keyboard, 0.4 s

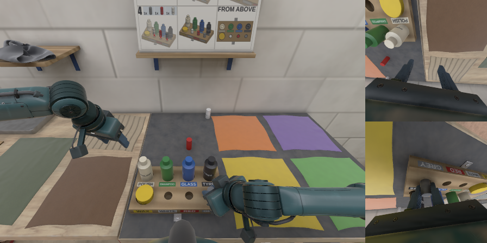R 85 472 238, -31 82 49, -85 0 -53, 23. L -214 361 344, 9 94 33, -97 0 26, 62. Base. Head 0 39. Camera 1365, 0 63 78, 100 0 0

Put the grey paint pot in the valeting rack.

R> d1 z19
